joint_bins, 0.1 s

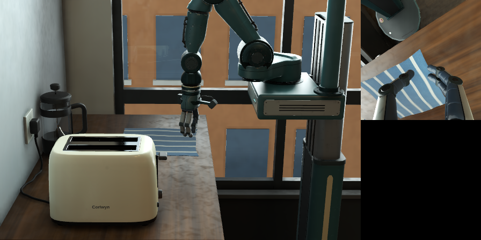R joints -44 44 25 147 2 7 -64, 355 102 83, 0 0 -100, 46 89 0, 24, tips 0 -20 122, 10 19 123, -10 19 123. Torso joints 830. Camera 401 1898 724, -1 -95 -32, -100 1 1

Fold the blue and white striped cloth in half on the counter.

122 138 141 123 134 120 119 59 128 128 128 128 128 128 128 128 128 128
